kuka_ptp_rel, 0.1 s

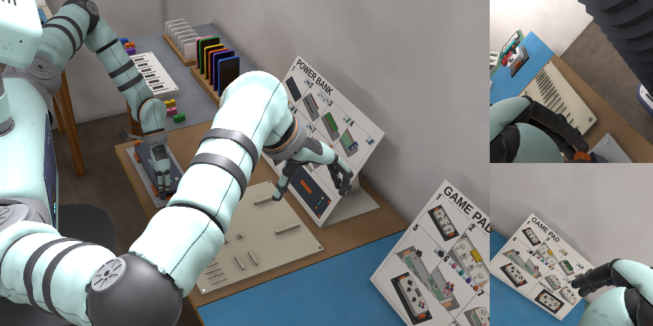R joints 112 80 -77 110 -120 95 -151, 478 -222 489, 0 0 -100, 100 0 0, 81, tips 13 -10 103, 18 89 104, 3 89 105. L joints 59 88 -109 108 -34 25 64, 297 340 46, 0 0 -100, -21 98 0, 6, tips 13 -29 104, 20 -47 105, 5 -48 105. Torso joints 315. Base. Camera 217 -818 1064, 20 75 -63, 97 -24 2

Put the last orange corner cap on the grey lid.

L: PTP_REL {A1 -0.42, A2 -0.21, A3 0.23, A4 -0.24, A5 0.21, A6 -0.08, A7 -0.31}
L: GRIP(0.0)
